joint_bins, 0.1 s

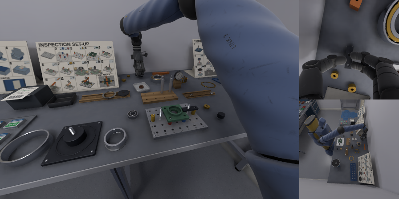R joints 128 -4 -138 60 -67 57 -56, 937 41 26, 0 -1 -100, -90 -43 1, 10, tips 0 -18 159, 15 12 159, -15 16 161. Torso joints 281. Base. Head -3 34. Camera 144 -6 315, 82 -4 -56, -5 -100 0

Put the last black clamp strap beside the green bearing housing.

128 128 128 128 128 127 128 5 128 128 128 128 128 128 128 128 128 128 128 128 128 128 128
